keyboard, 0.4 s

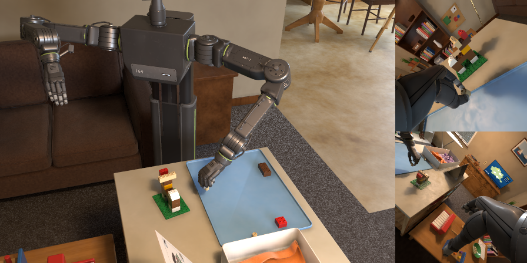R -472 697 1228, 0 100 0, 38 0 -93, 81, tips 13 -10 103, 18 89 104, 3 90 105, -11 90 102, -24 88 86. L 46 984 1076, -1 100 0, 89 1 45, 3, tips 13 -28 104, 13 -51 105, 5 -37 57, -8 -33 51, -17 -32 45. Base. Camera 1054, 1 57 82, 100 -1 0

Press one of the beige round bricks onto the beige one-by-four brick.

L> a76 r53 s7 x3
